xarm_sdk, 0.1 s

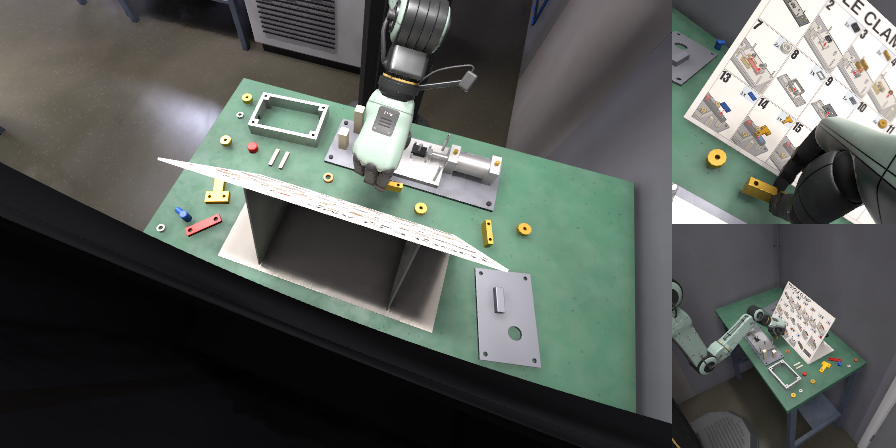R 580 104 870, 0 0 -100, 100 -9 0, 0, tips 20 45 148, 23 68 150, 8 54 75, -13 52 67. Base. Camera 918 136 1405, -37 -14 -92, -33 94 -1
arm.set_servo_cartesian([579.7, 104.2, 869.7, 180.0, 0.2, 84.8])
arm.set_gripper_position(0)
arm.move_thumb(19.6, 45.3, 148.3)
arm.move_index(23.4, 67.7, 150.4)
arm.move_middle(8.3, 54.0, 75.5)
arm.move_ring(-13.4, 51.8, 67.4)
base.move(0.0, 0.0, 0.0)

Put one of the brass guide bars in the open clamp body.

arm.set_servo_cartesian([576.6, 105.1, 886.6, 180.0, 0.2, 84.8])
arm.move_thumb(24.8, 67.4, 140.2)
arm.move_index(25.9, 45.3, 140.8)
arm.move_middle(8.2, 54.0, 75.3)
arm.move_ring(-13.3, 51.8, 67.4)
base.move(-0.1, 0.0, 0.0)
